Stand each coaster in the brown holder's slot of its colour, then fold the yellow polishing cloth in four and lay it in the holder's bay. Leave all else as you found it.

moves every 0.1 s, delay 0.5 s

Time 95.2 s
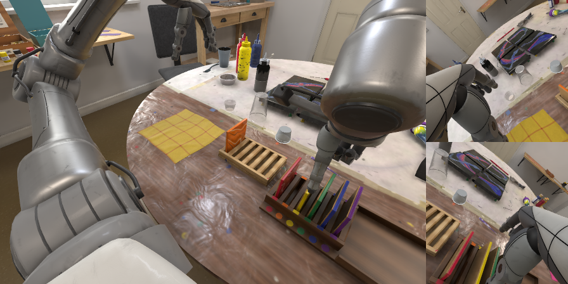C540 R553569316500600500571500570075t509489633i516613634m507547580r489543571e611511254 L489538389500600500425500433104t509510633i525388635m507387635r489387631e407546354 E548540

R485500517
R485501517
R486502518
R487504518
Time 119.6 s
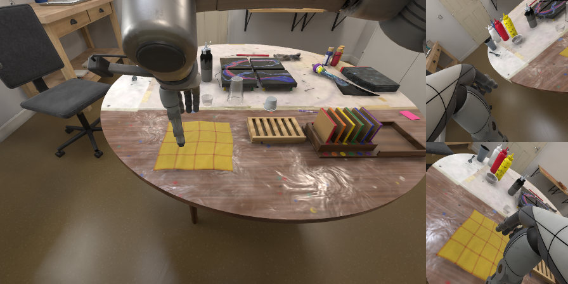C542 R482562335500600500501500600098t510496635i525608636m506611636r489608632e568503317 L382536335500600500491500400104t509510633i525388635m507387635r489387631e346544254 E505542

R518511514500497500500t501505500i500495500m500495500r500492500
R519510515500497500500t501505500i500495500m500494500r500495500
R520511515500496500500t501507500i500493500m500493500r500496500
R521511516500496500500t501504500r500495500
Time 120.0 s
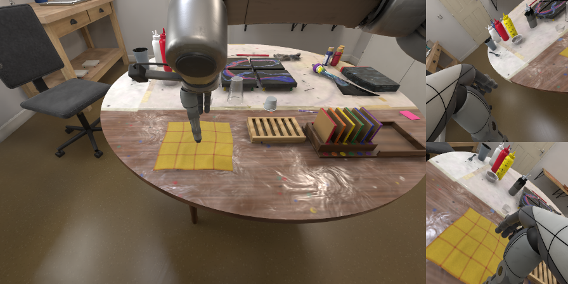C543 R489571343500600500496500600088t510499634i524603635m506604635r489604632e576511318 L381539336500600500491500400104t509510633i525388635m507387635r489387631e345547255 E505542

R521511516501496500500t501506500i500494500m500493500r500491500
R520510516501497501500t501508500i500495500m500494500r500490500
R517508515500497501500t502510500m500495500r500495500
R514507512500498500500t501504500i500495500m500495500r500495500
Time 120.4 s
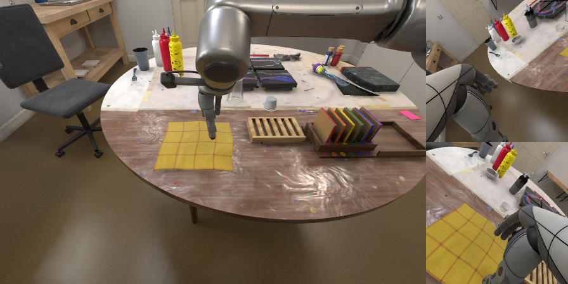C543 R496576349500600500491500600075t511506634i524596636m506597635r489596632e585516317 L381539336500600500491500400104t509510633i525388635m507387635r489387631e345547255 E505542

R510505508500498500500t500503500i500495500m500495500r500496500
R506503506t500503500i500495500m500495500
R503501503t500502500i500499500m500499500
R502500500501500500500t500508499i500496499m500498499
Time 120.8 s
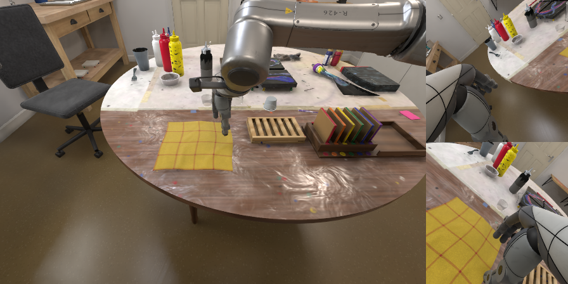C543 R505581356500600500485500599059t513514634i524589636m506588635r489586632e594521316 L381539336500600500491500400104t509510633i525388635m507387635r489387631e345547255 E505542

R501499499t500501500i500498500m500499500
Rt500504500i500496500m500498500
Rt500497500i501500500m500500501
hold
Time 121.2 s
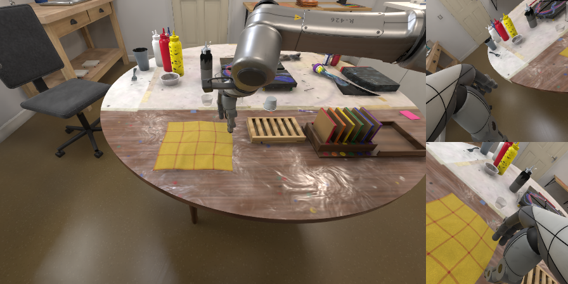C543 R508583360500600499483501598048t513519634i524583636m506582635r489582632e598524315 L381539336500600500491500400104t509510633i525388635m507387635r489387631e345547255 E505542

Ri500502500 L501499499
L502501501
L504504504500499499500e500502503
L507508507500498498500e501505508
L510513511499498498500e502508512
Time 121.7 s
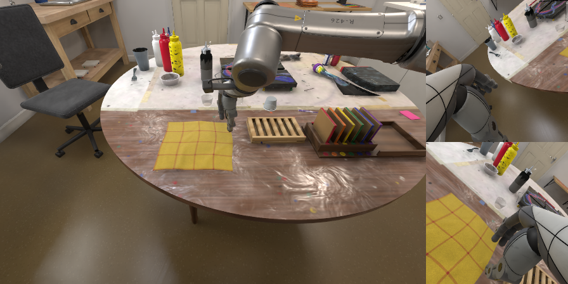C543 R508583360500600500483500598043t514522634i525580635m506581636r489582632e598524315 L381539336500600500491500400104t509510633i525388635m507387635r489387631e345547255 E505542

L514517515499498498500e503509515
L518519518499498497500e503509516
L524521521500498497500e504510520
L530524523500498497500e506512525
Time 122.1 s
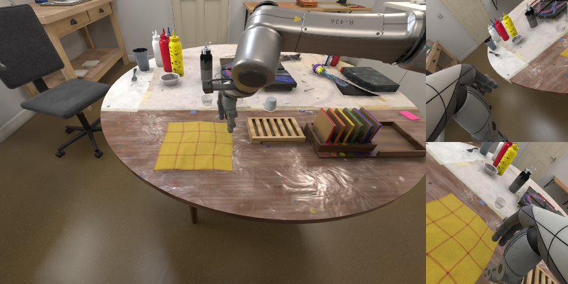C543 R508583360500600500483500598045t514520634i525581635m506582636r489582632e598524315 L382541337501600500492500400104t509510633i525388635m507387635r489387631e345548255 E505542

L536526524499499497500e507512529
L542526524e510510532
L547526523500501498500e512510534
L552524521e514506535
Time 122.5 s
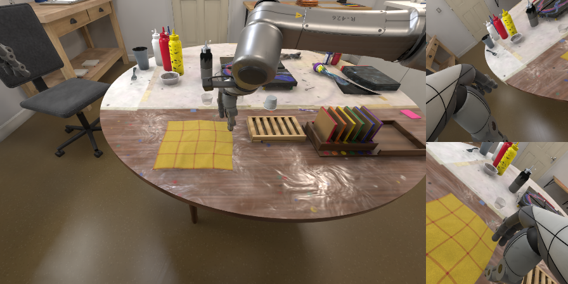C543 R508582360500600500483500599045t514520634i525581635m506582636r489582632e598524314 L388547344504600497495498400104t509510633i525388635m507387635r489387631e346550261 E505542

L556523518501502499500e516503536
Re500501501 L559521515502504499500e517500535
L559521511502504500500e518497534
L558519507502504500500e519493532
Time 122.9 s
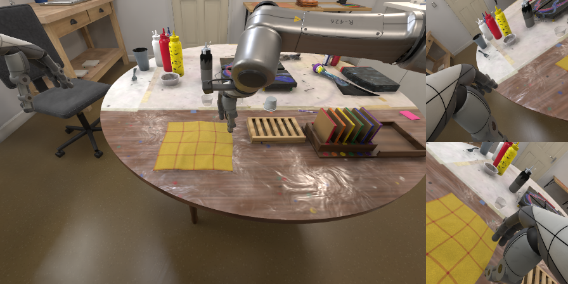C543 R508583360500600500483500598045t514520634i525581635m506582636r489582632e598524315 L404560355507600495496496400104t509510633i525388635m507387635r489387631e349554272 E505542

L555518502502505501500e519492530
L551515499502505502500e519489528
L546515496502505502500e519489525
L540513495502504502500e517487521
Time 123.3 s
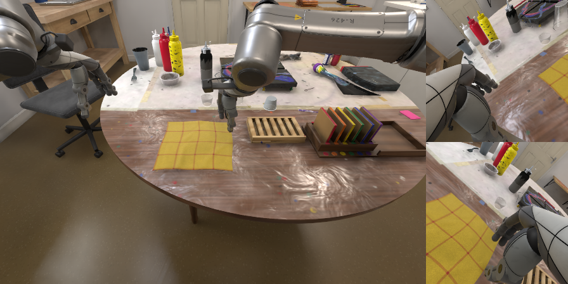C543 R508583360500600500483500598045t514520634i525581635m506582636r489582632e598524315 L427569362508600495492496400104t509510633i525388635m507387635r489387631e356555287 E505542

L533511494502504502500e515487517
L526509494502504502500e514489514
L521507494502503501500e511491511
L515505495501502501500e508493508
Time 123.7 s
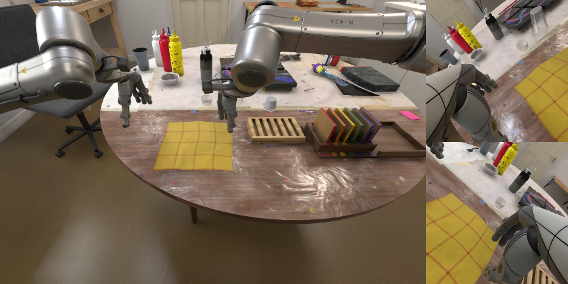C543 R508583360500600500483500598045t514520634i525581635m506582636r489582632e598524315 L448577364504600497486497401104t509510633i525388635m507387635r489387631e364551300 E505542

L509503496e505496505
hold
L502498499
hold
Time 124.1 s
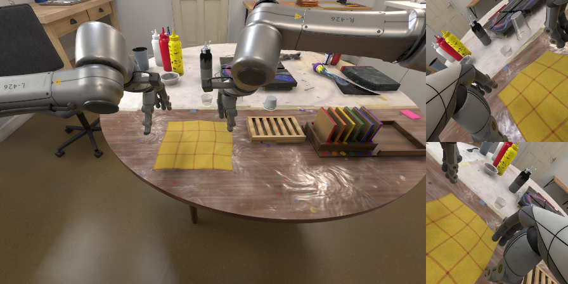C543 R508582360500600500483500598045t514520634i525581635m506582636r489582632e597524314 L461582362500600499481499402104t509510633i525388635m507387635r489387631e371544307 E505542

hold
hold
hold
hold
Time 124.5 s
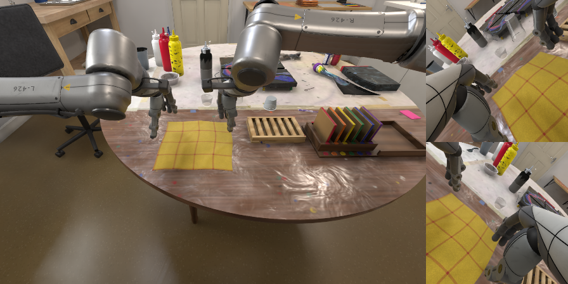C543 R508583360500600500483500598045t514520634i525581635m506582636r489582632e597524314 L464583361500600499480499402104t509510633i525388635m507387635r489387631e373542310 E505542

L501498498
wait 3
R500501499 L500501499t501496501i500504501m500504500r500504500
R500503499 L500503499t501493501i500507501m500507500r500507500
R500506499 L500505499t501491500i500509500m500510500r500510500
R500508499 L501507498t502490500i500510500m500510500r500510500
R500510498 L501509498t502490500i500510500m500511500r500510500
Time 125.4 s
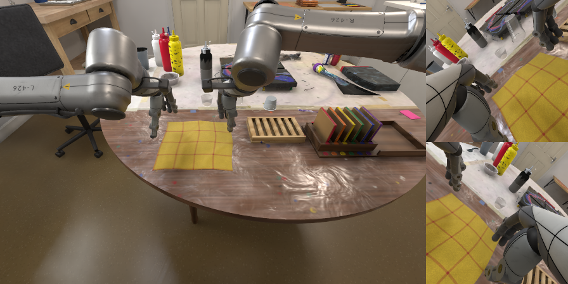C543 R508583360500600500483500598045t514520634i525581635m506582636r489582632e598524315 L464583361500600499480499402104t509510633i525388635m507387635r489387631e373542310 E505542

R501511497 L501511498t502490500i500510500m500511500r500510500
R501512498 L501511499t502490500i500510500m500511500r500511500
R501511499 L501511499t502490500i500510500m500510500r500511500
R501511499 L501511499t502490500i500510500r500510500
